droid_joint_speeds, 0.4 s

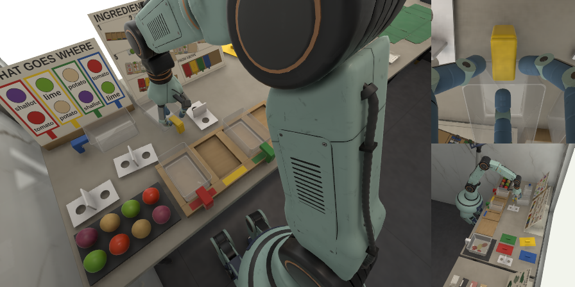R joints -13 15 96 -3 59 -64, 460 104 60, 0 0 -100, 21 98 0, 37, tips 0 -28 146, 23 13 146, -22 13 146. Torso joints 180. Base. Head -29 57. Camera 40 177 528, 47 -26 -84, -48 -88 0

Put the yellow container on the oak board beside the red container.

[0.00, 0.02, 0.03, 0.00, -0.05, 0.00, 0.82, 0.000, 0.017, 0.000, -0.014, -0.005, 0.000, 0.014, -0.005, 0.000, 0.000, 0.000, 0.000, 0.000, 0.00, 0.00]
